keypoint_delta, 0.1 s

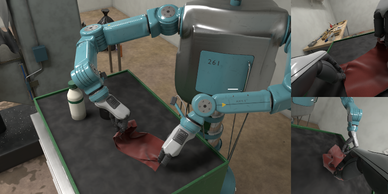R -84 629 644, 0 100 0, 87 0 -49, 0, tips 14 37 125, 17 51 126, 6 45 63. L 54 671 554, -31 94 14, 46 2 89, 0, tips 16 -38 124, 16 -54 126, 7 -44 74. Camera 687, 0 61 80, 100 0 0

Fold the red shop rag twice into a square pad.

R500500500496500502503500497t502515495i502487495m500500500 L500500500t499496500i501505499m500500500
